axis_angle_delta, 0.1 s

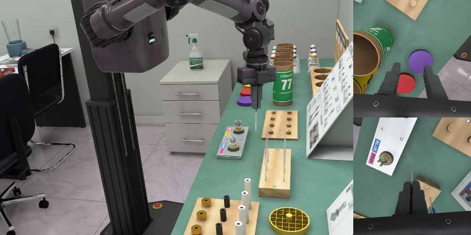R 498 -69 162, -2 -9 -100, 78 63 -7, 1. L 425 308 206, 0 0 -100, -81 -59 0, 36. Camera 771 -1191 618, -41 83 -38, 91 40 -11

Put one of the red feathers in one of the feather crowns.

right position: -2.5 3.4 0.2; rotation: -0.11 0.13 0.99 15.7; gripper: 0.0
left position: 0.0 0.0 0.0; rotation: 0.94 -0.27 -0.19 0.1
